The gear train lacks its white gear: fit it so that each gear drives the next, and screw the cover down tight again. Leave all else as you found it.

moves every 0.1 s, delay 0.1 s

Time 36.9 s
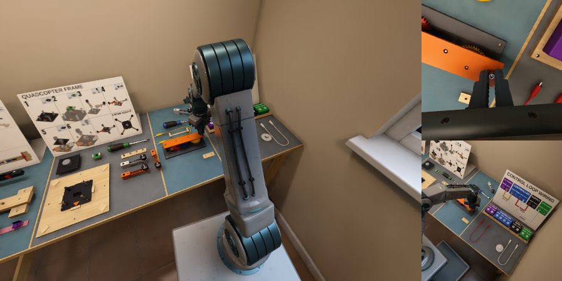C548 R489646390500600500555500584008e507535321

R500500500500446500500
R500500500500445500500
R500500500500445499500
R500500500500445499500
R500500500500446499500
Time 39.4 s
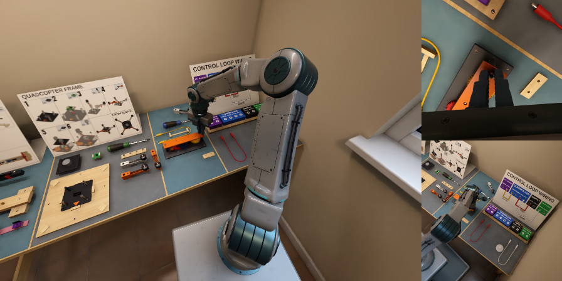C548 R489646390501600500591500459008e544544336

hold
hold
hold
R500500500500522500510
R500500500500544500500
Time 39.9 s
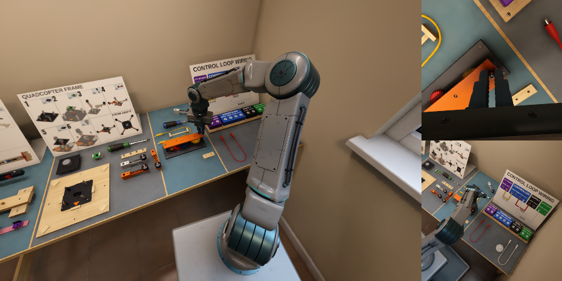C548 R489646390500600500597500476008e548547338

R500500500500555501500
R500500500501555501500
R501500500500555500500
R499499500500554500500
R500499500500554501500
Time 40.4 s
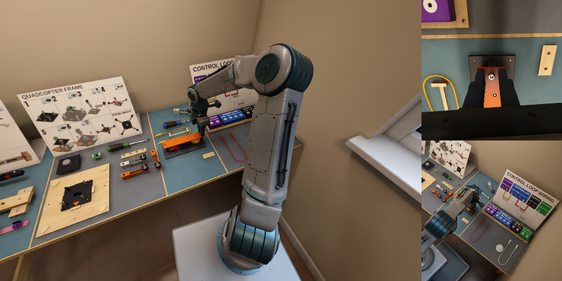C548 R489646390501600500537500407018e539541334

R500499500500555501500
R500500500500555501500e486495494
R499500500500555500500
R501500499500554500500
R500500500500554501500
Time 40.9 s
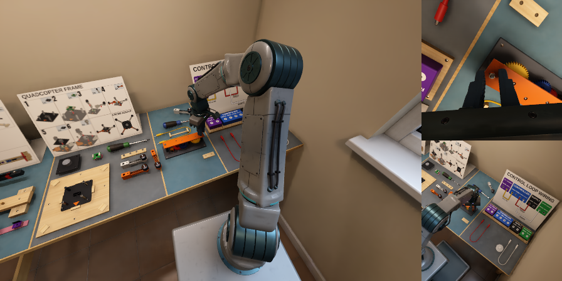C548 R489646390500600500443500418018e530537330

R500500500500555501500
R500500500500555501500
R500499500500554500500
R500500500500554500500
R500500500500555501500e490498496
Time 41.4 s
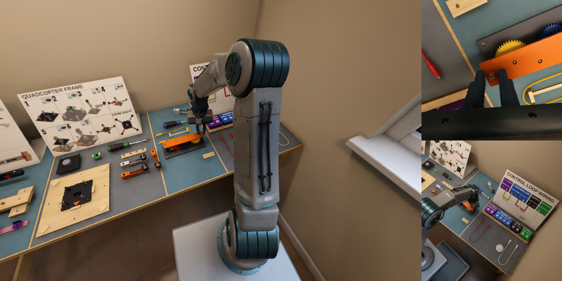C548 R489646390500600500400500500018e522535327

R500500500500555501500
R500500500500555501500
R499500500500554500500
R500500499500554500500
R501499500500555501500
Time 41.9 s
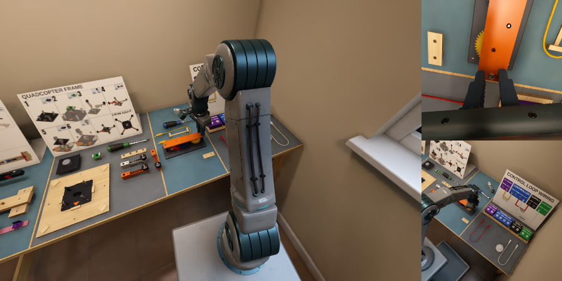C548 R489646390500600500444500583018e516535324

R500500500500555501500
R500500500500554500500
R500500500500554500500
R500500500500555500500
R500500500500555501500e490500497
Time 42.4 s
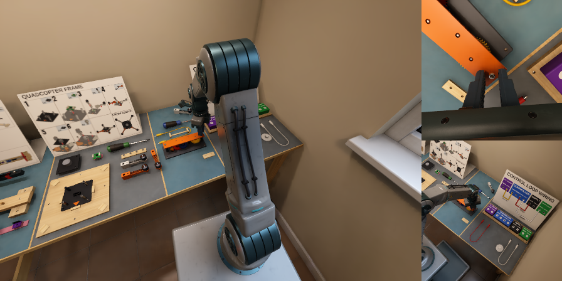C548 R489646390500600500537500593018e509534322

R500500500500551500500
R501500500500533500500
hold
R500500500501502500500
hold
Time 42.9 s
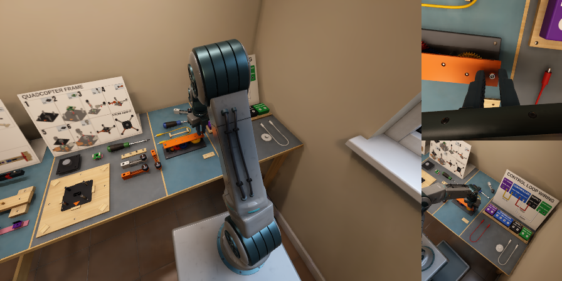C548 R489646390500600500583500556018e505535321

R500500500500500500482
R500500500
hold
hold
R500500500500488500500
R500500500500467500500
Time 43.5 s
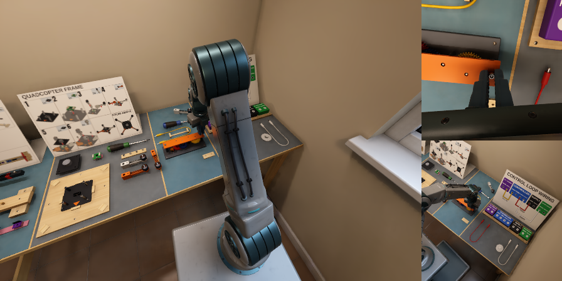C548 R489646390500600500583500556008e505535321

R500500500500451500500
R500500500500446499500
R500500500500446499500
R500500500500445500500
R500500500500445500500e517500505
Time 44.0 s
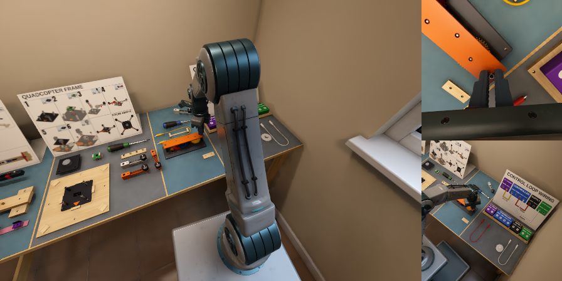C548 R489646390500600500519500598008e510534322

R500500500500445500500
R500500500500445499500
R500500500500445499500
R500500500500445499500
R500500500499446500500
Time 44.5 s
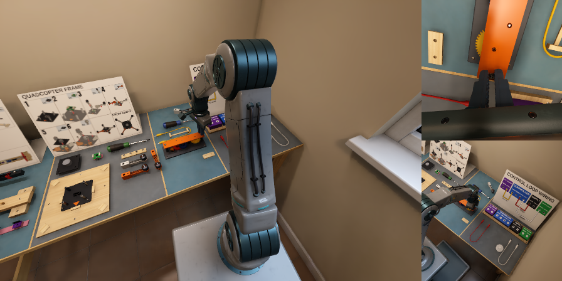C548 R489646390500600500429500570008e517534325

R500500500500446499500
R500500500500445499500
R500500500500445499500
R500500500499445500500e517504507
R500500500500445500500
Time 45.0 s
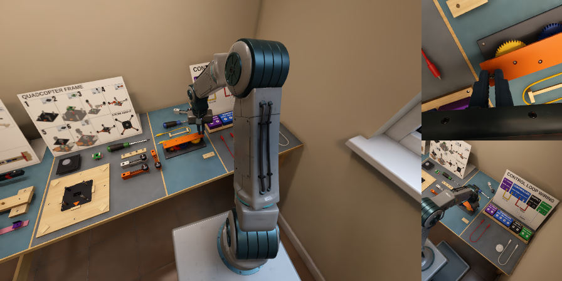C548 R489646390500600500402500481008e523535327

R500500500500445500500
R500500500500445499500
R500500500500445499500
R500500500500446499500e518506507
R500500500500446500500
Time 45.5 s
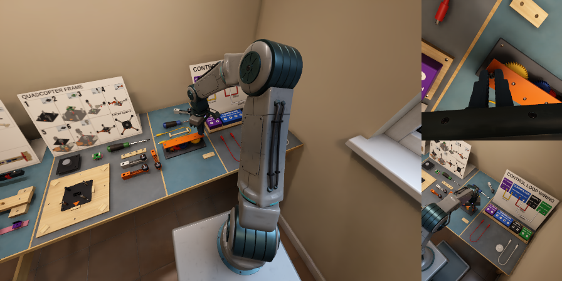C548 R489646390500600500462500408008e531537330

R500500500500445500500
R500500500500445500500
R500500500500445499500
R500500500500445499500
R500500500500445499500e520512510
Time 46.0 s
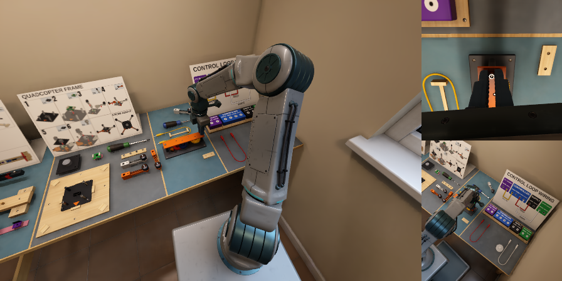C548 R489646390500600500555500417008e540541334

R500500500500446500500
R500500500500457500500
R500501500500478500500
hold
hold
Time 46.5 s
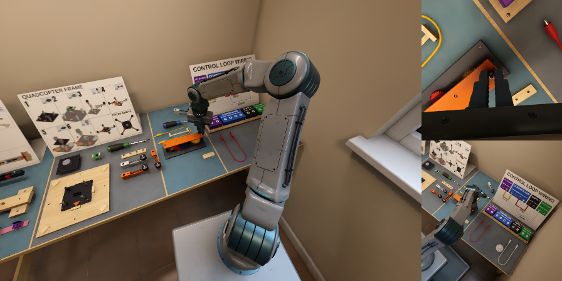C548 R489646390500600501598500479008e547546338

R500500500500500500511
hold
hold
hold
R500498500
R499491499
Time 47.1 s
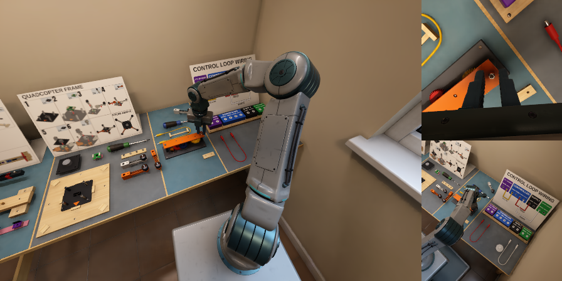C548 R489646390500600501598500480019e547546338

R497483498500504500500
R492485496500522500500
R487492495500542501500
R484498494500553501500
R484500494500556501500
